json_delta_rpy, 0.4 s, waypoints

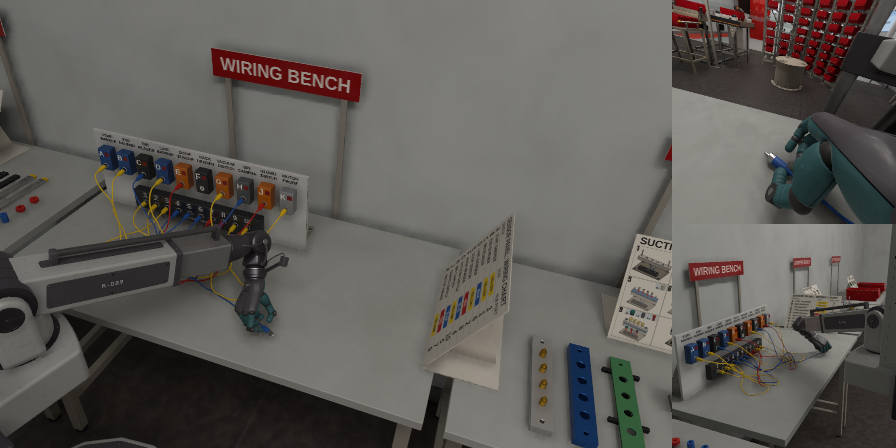R 515 -267 14, 6 -44 -90, -99 -14 0, 10, tips 18 27 104, 18 69 105, 6 36 87, -8 31 78, -18 32 70. Base. Camera -184 -915 1047, 68 44 -58, 57 -82 6

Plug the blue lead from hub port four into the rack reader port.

{"arm": {"position": {"x": 1.6, "y": -2.9, "z": -19.3}, "rotation": {"roll": 0.0, "pitch": -0.1, "yaw": -0.8}, "index": {"index_x": -0.1, "index_y": -0.2, "index_z": 0.0}, "middle": {"middle_x": -0.1, "middle_y": 0.2, "middle_z": 0.6}, "ring": {"ring_x": -0.1, "ring_y": 0.0, "ring_z": -0.1}, "little": {"little_x": 0.0, "little_y": -0.3, "little_z": -0.7}}, "base": {"forward": 0.0, "left": 0.2, "turn_left": 0.0}}
